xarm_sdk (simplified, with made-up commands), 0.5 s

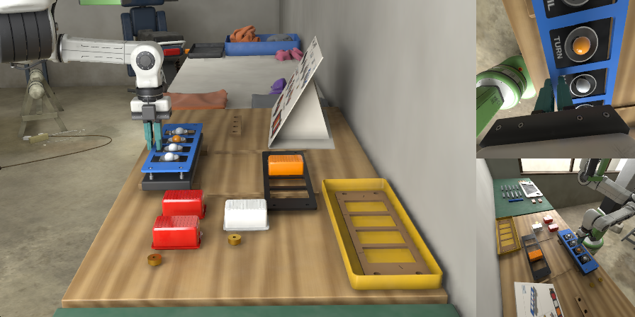R 441 346 77, 0 0 -100, 98 18 0, 12. Base. Camera 937 -939 533, -20 92 -35, 98 20 -3
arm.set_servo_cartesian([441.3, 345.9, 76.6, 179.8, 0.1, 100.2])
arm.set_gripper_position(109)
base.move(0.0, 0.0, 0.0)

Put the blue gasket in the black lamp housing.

arm.set_servo_cartesian([441.2, 346.1, 56.5, 179.8, 0.1, 100.7])
arm.set_gripper_position(1)
base.move(0.1, -0.1, 0.0)
